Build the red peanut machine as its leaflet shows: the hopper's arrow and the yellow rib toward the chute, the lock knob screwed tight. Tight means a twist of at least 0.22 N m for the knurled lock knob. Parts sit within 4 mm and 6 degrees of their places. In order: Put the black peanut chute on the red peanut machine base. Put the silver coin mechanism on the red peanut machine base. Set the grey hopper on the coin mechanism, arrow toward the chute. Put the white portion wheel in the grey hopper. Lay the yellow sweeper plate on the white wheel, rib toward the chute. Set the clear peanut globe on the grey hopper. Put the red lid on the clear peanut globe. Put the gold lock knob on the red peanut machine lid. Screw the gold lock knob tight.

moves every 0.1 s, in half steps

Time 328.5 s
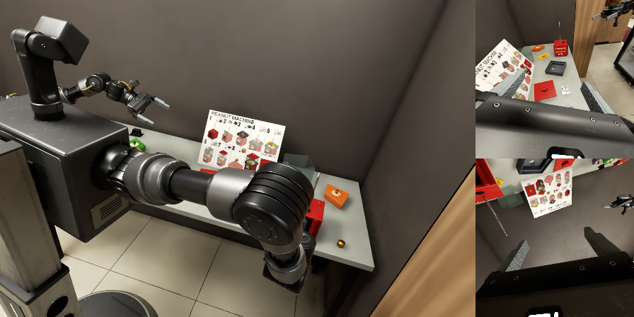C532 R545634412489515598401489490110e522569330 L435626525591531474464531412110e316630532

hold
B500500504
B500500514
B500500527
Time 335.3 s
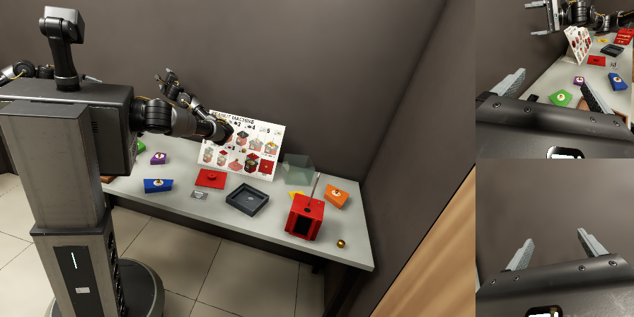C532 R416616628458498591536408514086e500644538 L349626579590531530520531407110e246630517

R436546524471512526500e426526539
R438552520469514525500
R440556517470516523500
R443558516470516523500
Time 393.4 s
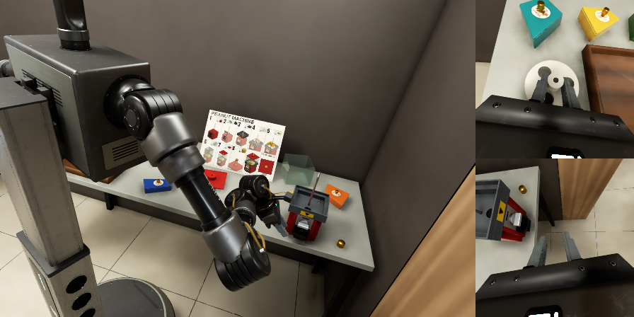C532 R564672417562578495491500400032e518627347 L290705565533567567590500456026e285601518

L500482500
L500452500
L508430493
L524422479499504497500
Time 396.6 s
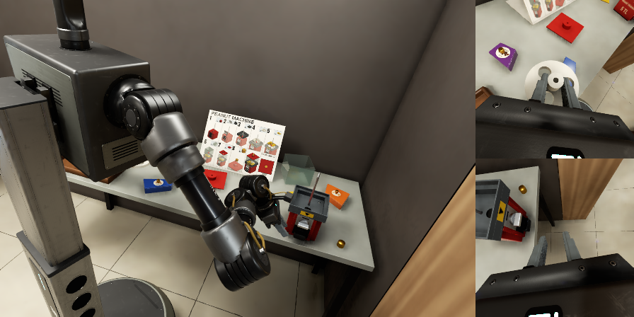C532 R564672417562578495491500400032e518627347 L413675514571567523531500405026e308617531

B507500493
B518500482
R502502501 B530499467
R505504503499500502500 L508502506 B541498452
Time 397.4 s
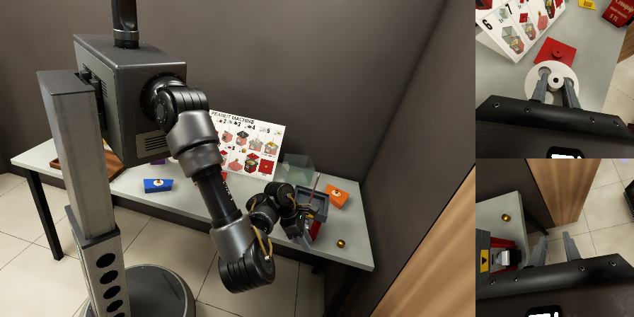C532 R583672401559578480467500406032e521627345 L461675533574567505507500400026e357617571

B564495434
B559496440
B554496446
B544497455
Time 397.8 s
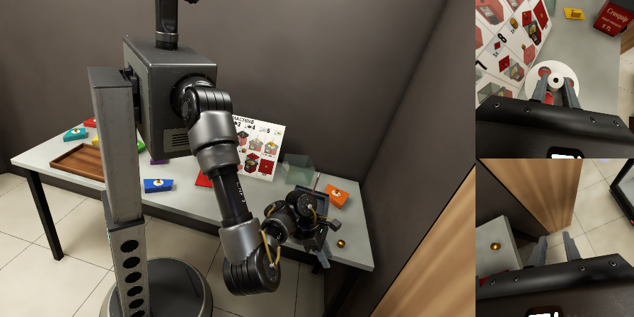C532 R595673386554578469450500413032e523627343 L499675538574567491489500401026e405617595

B533498468
B521498481
R496496500 L492496498
R496496503 L491496500
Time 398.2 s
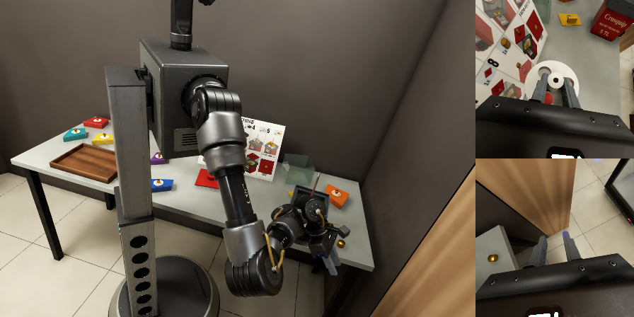C532 R598673382552578467446500416032e524628342 L509675538573567488484500401026e424617602

hold
hold
hold
hold
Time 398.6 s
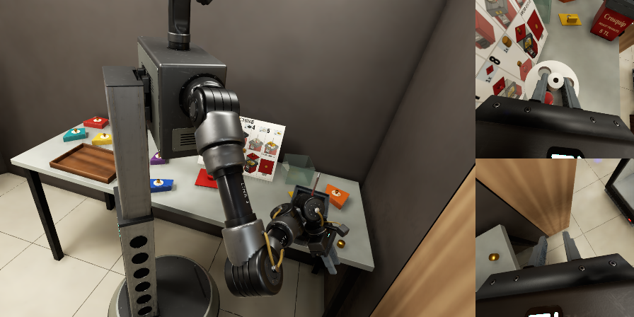C532 R598673383552578467446500416032e525627342 L508675538573567488484500401026e423617602

hold
L498500499
hold
hold
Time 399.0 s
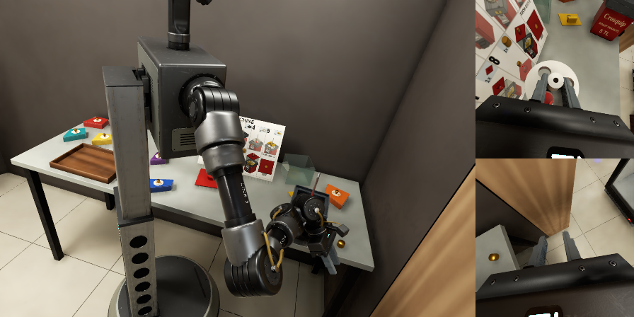C532 R598672382552578467446500416032e525627342 L508675538573567488484500401026e423617601

hold
L521484486497504496500 B500500500
L543468468496508491500
L566452450494514486500
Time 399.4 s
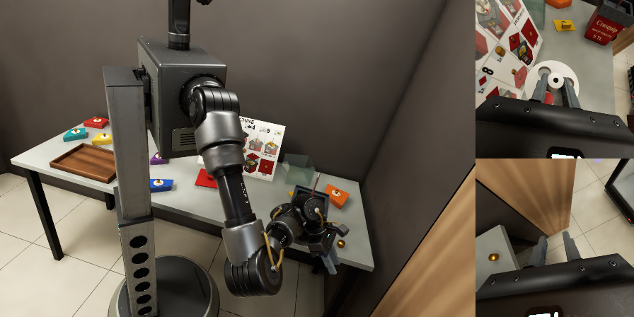C532 R598672382552578466446500416032e525627342 L514671534575564484480499402026e426619601

L579442441491518482500
L586436436489520481500
L585438433489520481500e591504501
L583438432491520482500
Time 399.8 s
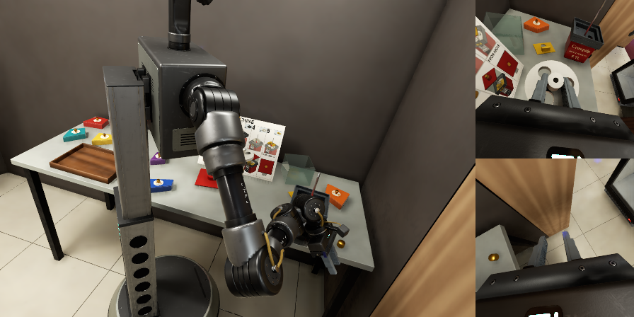C532 R598673382552578466446500416032e525627342 L531658520580552469467496406026e441621601

L583438432493520483500
L583440432496520487500
L583442432497518487500
L583444432498516490500
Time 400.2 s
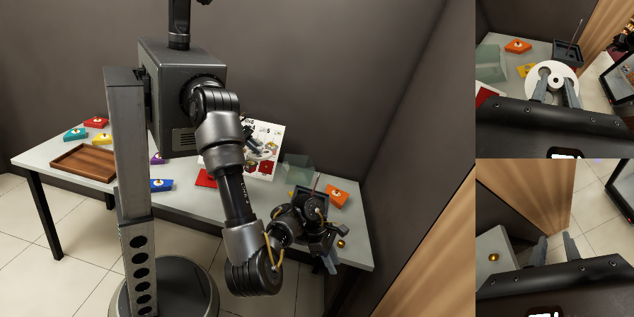C532 R598673382552578466446500416032e525627342 L548646506580543457454497411026e463621598

L582446431499516493500e620468475
L582448431500514496500e624456471
L582450431504512497500e624446462
L580454431506510501500e625438453
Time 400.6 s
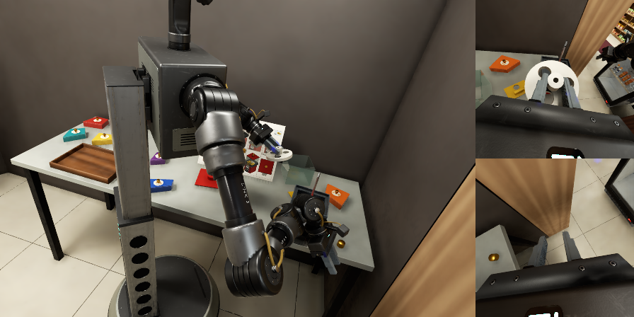C532 R598672382552578466446500416032e525627342 L565636492577541450446499416026e488613591

L581456429507510504500
L583460430509508509500
L583464430512506513500
L583468428513504518500
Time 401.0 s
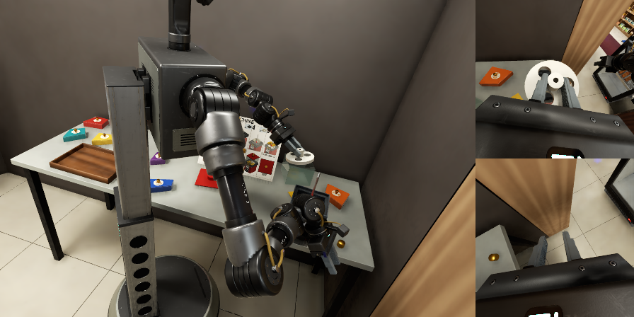C532 R598673382552578466446500416032e525627342 L583628477571549449441501419026e512598577

L581476429514502521500
L576488433514500521500
L565504443514498521500
L543520464510498516500
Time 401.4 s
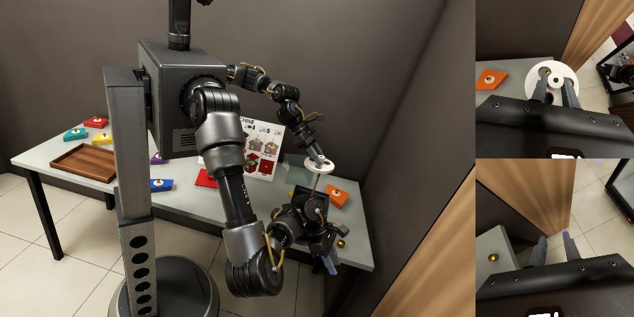C532 R598673382552578467446500416032e525627342 L597627464563563454441500419026e529583555

L522530484506498510500
L507524499
L501510503
L498502504500500500500
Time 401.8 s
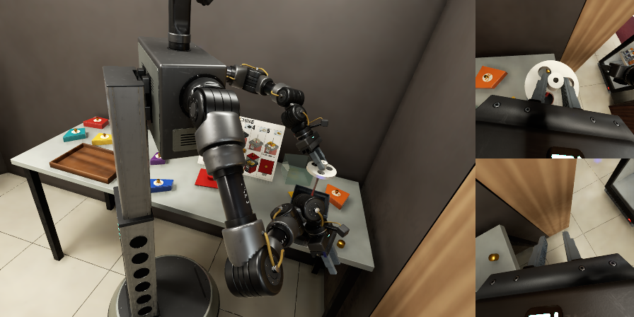C532 R598672383552578466446500416032e525628342 L600631462561567456442500419026e530583549

hold
hold
hold
hold
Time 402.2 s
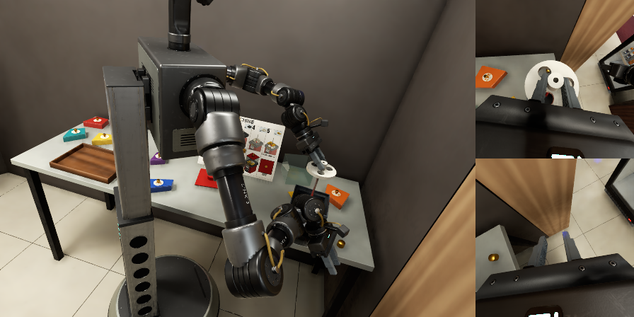C532 R598673382552578467446500416032e525628342 L599631462560567457442500419026e530583550

L499504502
L498508499
L498512499
L498512499
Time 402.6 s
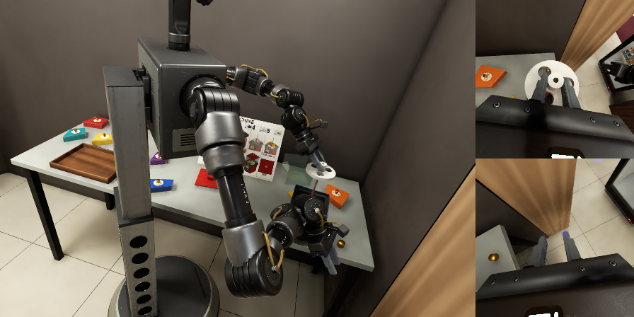C532 R598673382552578467446500416032e525628342 L599633462560567456442500419026e530584549

hold
hold
hold
L500500500
L500494500500500500500
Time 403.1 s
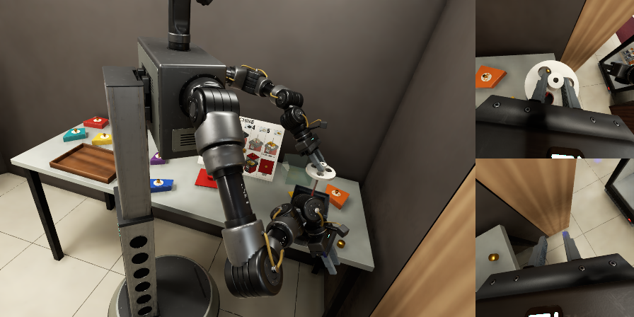C532 R598673382552578467446500416032e525628342 L599633462561566456442500419026e530585550

L500492500
L500492500
hold
hold
